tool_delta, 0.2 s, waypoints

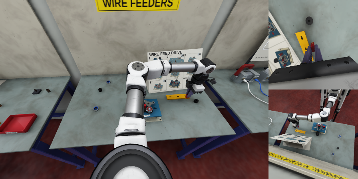R 363 515 440, 0 100 1, 6 1 -100, 11. Base. Head -4 47. Camera 598, 0 73 69, 100 0 0

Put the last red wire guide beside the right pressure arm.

R441526476499499500489
